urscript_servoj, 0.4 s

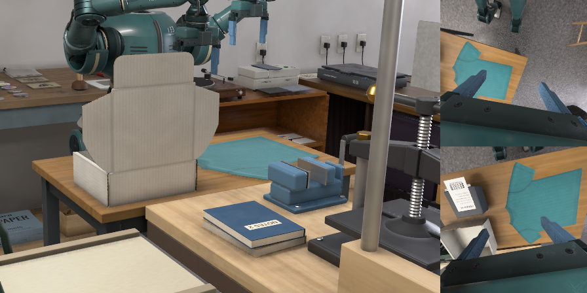R joints 119 22 -102 71 116 -98 49, 519 -117 245, 0 0 -100, 0 100 0, 110. L joints 143 42 -111 103 131 -98 57, 375 182 300, 0 0 -100, 0 100 0, 110. Torso joints 342. Base. Camera 2039 -1218 561, -76 59 -27, 61 79 4
servoj([2.0823, 0.3827, -1.7824, 1.2479, 2.0220, -1.7112, 0.8467]) # right
rq_move(0) # right
servoj([2.5032, 0.7271, -1.9409, 1.8014, 2.2871, -1.7072, 0.9926]) # left
rq_move(0) # left
set_torso([0.342])
set_base([0.000, 0.000, 0.0000])

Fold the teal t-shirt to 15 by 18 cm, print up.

servoj([2.0826, 0.3854, -1.7820, 1.2503, 2.0220, -1.7105, 0.8466]) # right
servoj([2.5038, 0.7249, -1.9405, 1.8011, 2.2879, -1.7074, 0.9940]) # left
set_base([0.012, 0.029, 0.0203])
